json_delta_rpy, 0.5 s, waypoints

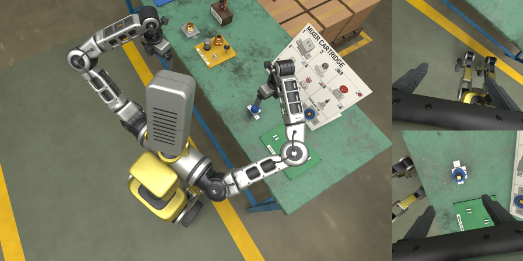R 474 -164 195, 0 0 -100, 93 -36 0, 90. L 295 275 288, 0 0 -100, 0 -100 0, 110. Base. Camera -89 -230 1048, 28 23 -93, 62 -78 -1

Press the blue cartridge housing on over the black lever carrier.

{"done": true}
